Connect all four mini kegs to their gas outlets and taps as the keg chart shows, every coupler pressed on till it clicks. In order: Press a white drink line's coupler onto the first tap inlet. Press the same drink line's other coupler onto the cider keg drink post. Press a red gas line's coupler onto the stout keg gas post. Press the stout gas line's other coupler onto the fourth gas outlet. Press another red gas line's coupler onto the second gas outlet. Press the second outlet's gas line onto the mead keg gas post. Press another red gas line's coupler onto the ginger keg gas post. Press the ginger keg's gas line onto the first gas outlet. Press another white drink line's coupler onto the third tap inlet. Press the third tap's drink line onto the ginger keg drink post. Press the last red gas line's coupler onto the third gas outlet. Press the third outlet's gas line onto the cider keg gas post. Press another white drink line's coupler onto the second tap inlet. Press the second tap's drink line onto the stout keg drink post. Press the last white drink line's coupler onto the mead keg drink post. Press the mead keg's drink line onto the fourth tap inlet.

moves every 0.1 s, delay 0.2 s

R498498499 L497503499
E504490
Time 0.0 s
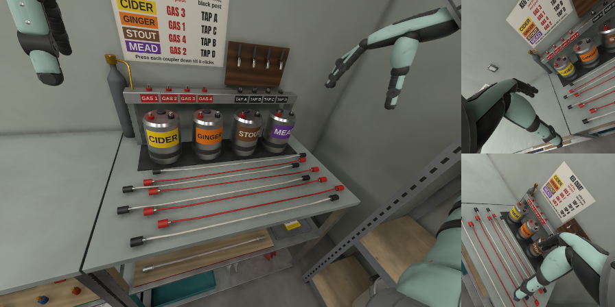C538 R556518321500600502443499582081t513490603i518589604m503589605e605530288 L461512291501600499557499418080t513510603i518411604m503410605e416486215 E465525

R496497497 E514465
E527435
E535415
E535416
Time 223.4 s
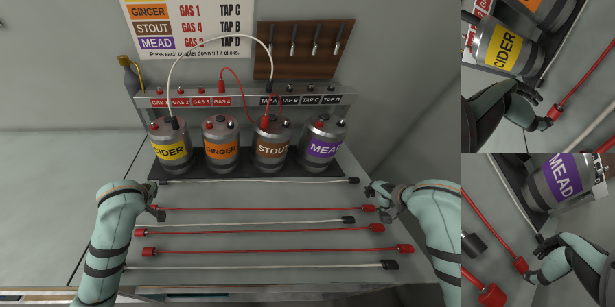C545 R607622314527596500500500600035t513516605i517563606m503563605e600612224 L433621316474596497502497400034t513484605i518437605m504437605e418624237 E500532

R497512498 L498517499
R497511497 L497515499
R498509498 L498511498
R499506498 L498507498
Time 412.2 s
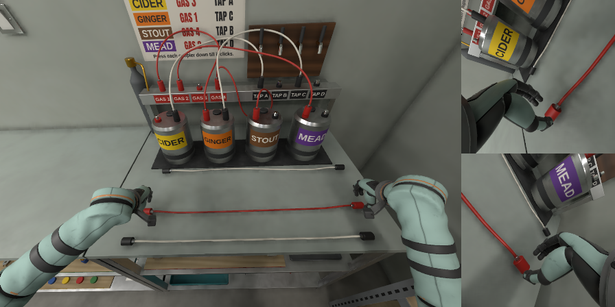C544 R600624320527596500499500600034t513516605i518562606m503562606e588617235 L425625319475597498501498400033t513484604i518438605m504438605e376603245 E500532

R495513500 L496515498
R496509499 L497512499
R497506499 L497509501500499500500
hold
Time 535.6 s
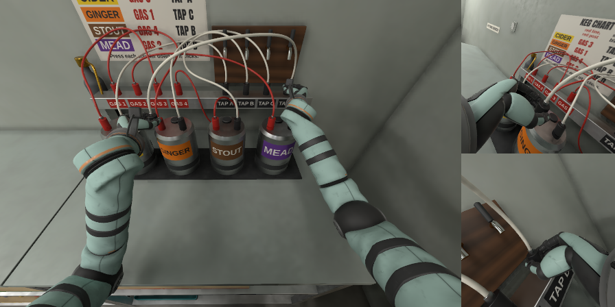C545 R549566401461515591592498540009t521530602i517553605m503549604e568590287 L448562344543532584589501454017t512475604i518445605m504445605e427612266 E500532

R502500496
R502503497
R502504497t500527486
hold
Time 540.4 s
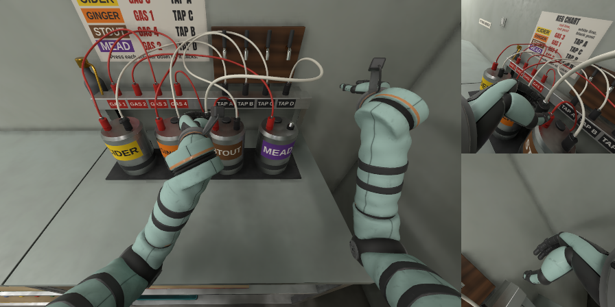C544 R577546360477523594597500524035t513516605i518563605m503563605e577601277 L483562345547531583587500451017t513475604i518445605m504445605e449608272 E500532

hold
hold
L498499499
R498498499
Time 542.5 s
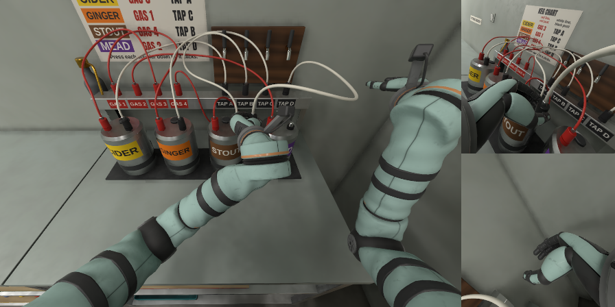C544 R586539347483526595598500518035t513516605i518563605m503563605e575599279 L516564348549534580585500448017t513475604i518445605m504445605e460593283 E500532

R508492486 L529502507499502500500
R507493488500502500500e503497502 L526503506
R505493490499502500500 L522504506499501500500
R503494492 L515503505
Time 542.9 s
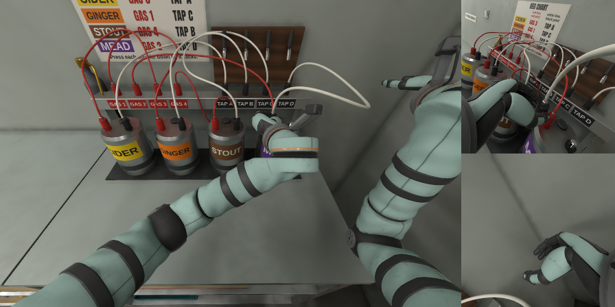C544 R590537342485527595599499516035t513516605i518563605m503563605e575598281 L529566351550535579584500446017t513475604i518446605m504445605e467586284 E500532

R502496494 L509500503e509496497
L504499501
R500497498
hold
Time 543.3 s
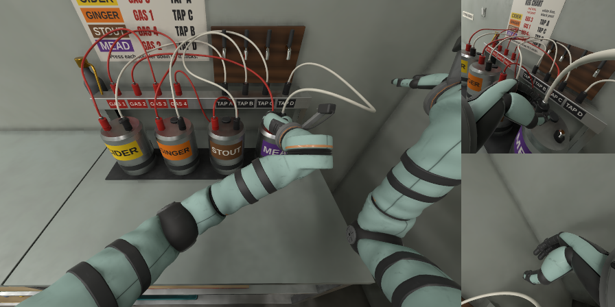C544 R591536340486528595599499515035t513516605i518563605m503563605e575597281 L535567353550536578584500446017t513475604i518446605m504445605e472584283 E500532

hold
hold
hold
hold
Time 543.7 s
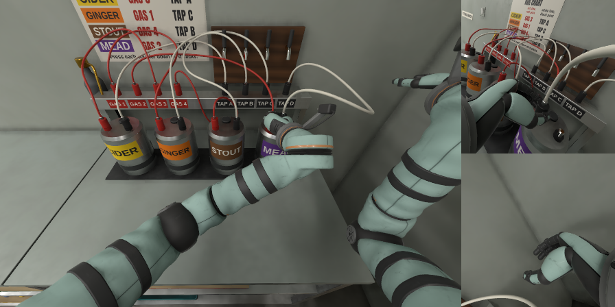C544 R591535340486528595599499515035t513516605i518563605m503563605e575597282 L535567353551536578584500446017t513475604i518446605m504445605e472584283 E500532

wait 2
L499497499
R498497498
R498496498e498501509 L499497498e502505504
Re496502516 Le504511506
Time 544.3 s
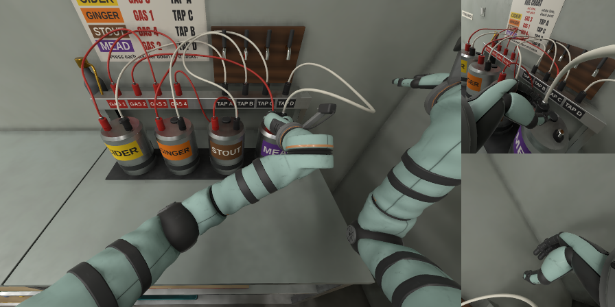C544 R591535340486528595599499515035t513516605i518563605m503563605e575596282 L535567354551536578584500446017t513475604i518446605m504445605e472584283 E500532

Re494503521 Le506514507
R499496499501501500500e492501522 L499496500e507513508
Re491501524 Le508514509
Re491500524 Le509515509
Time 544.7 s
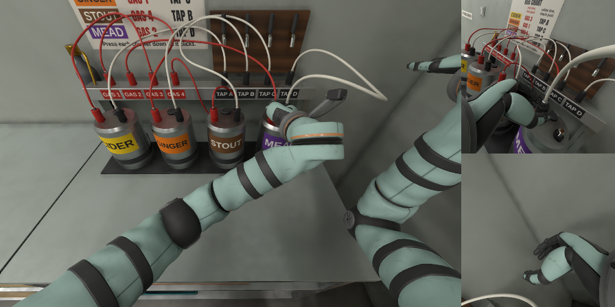C547 R591527335487528595599499514035t513516605i518563605m503563605e572588285 L535558349551536578584500446017t513475604i518446605m504445605e474581281 E500532

R499497498e491499523 Le509515508
Re492499521 L499498498e508513508
R499498499e494499518 Le507512508
Re496500514 L499498498e506509507
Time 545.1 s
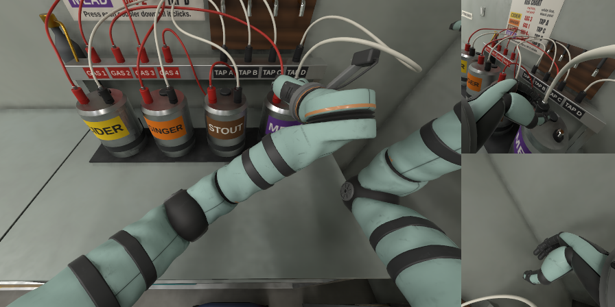C550 R591514328486528595599499514035t513516605i518563605m503563605e566575289 L535546342551537578584500446017t513475604i518446605m504445605e478576277 E500532

R499498498e498501509 L499498499e504507505
L499499499
hold
hold
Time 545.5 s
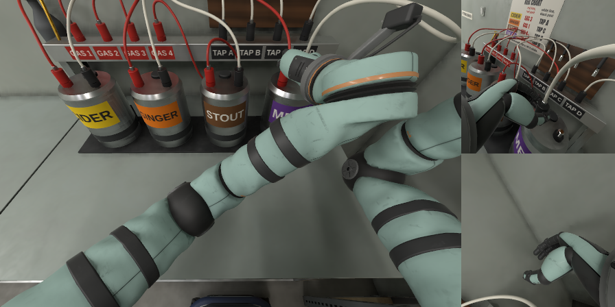C552 R591507324487528595599499514035t513516605i518563605m503563605e564567290 L535539338551536578584500446017t513475604i518446605m504445605e481572275 E500532

hold
hold
hold
hold
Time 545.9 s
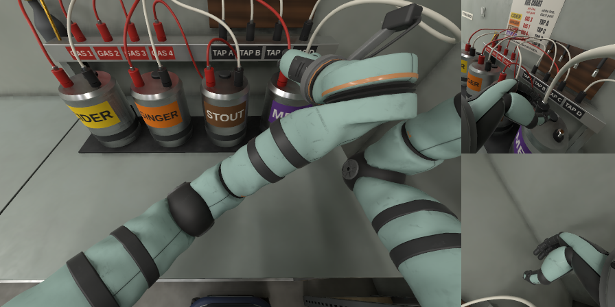C552 R591508324487528595599499514035t513516605i518563605m503563605e564568290 L535540338550536578584500446017t513475604i518446605m504445605e481573275 E500532

B500498500
B500489500
B500479500
B500477501
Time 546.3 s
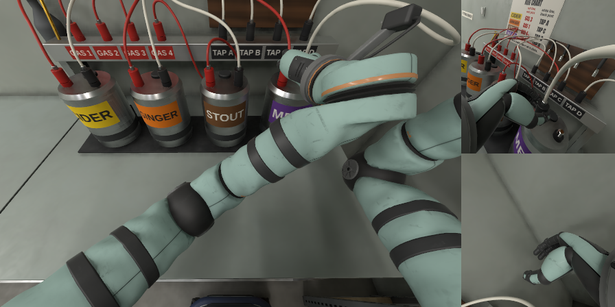C552 R591507324487528595599499514035t513516605i518563605m503563605e566568290 L535539338551536578584499446017t513475604i518446605m504445605e482573275 E500532

B500484500
R497498499
hold
hold
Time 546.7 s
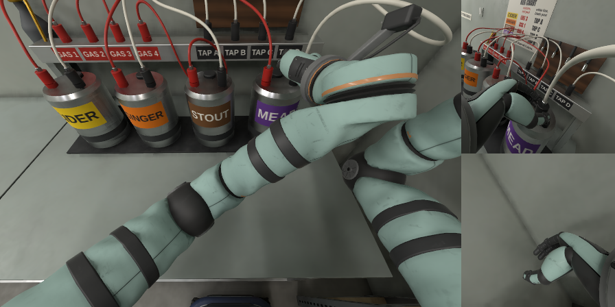C552 R591508324486528595599500514035t513516605i518563605m503563605e562568290 L534540338550536578584500446017t513475604i518446605m504445605e478573275 E500532

hold
hold
hold
hold
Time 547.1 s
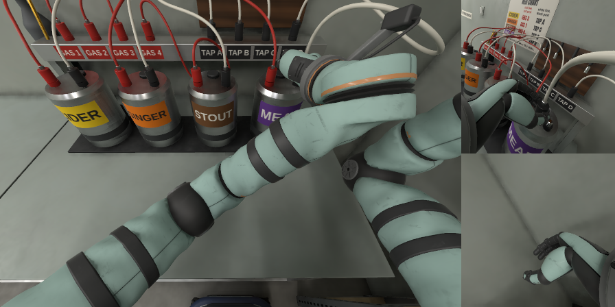C552 R591508324487528595599499514035t513516605i518563605m503563605e564568290 L535540338550536578584500446017t513475604i518446605m504445605e481573275 E500532

hold
hold
hold
hold
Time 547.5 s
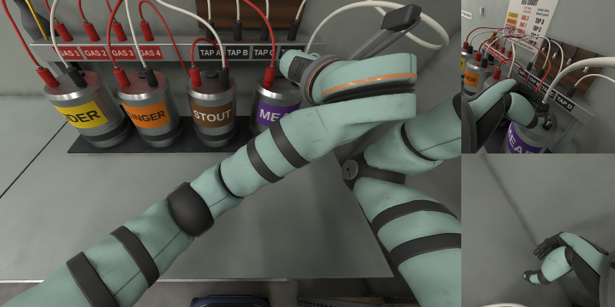C552 R591508324487528595599499514035t513516605i518563605m503563605e564568290 L535540338550536578584500446017t513475604i518446605m504445605e481573275 E500532

hold
hold
hold
hold
hold
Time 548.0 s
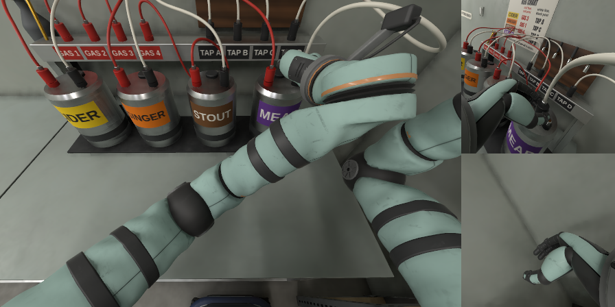C552 R591508324487528595599499514035t513516605i518563605m503563605e564568290 L535540338550536578584500446017t513475604i518446605m504445605e481573275 E500532

L500499501499500500500
L501500503498499501500t501486495i500510497e498493504
L503501506498499502500m500506498
L503502509497499502500i499510497e499488506
L504503510495499503500e499484507
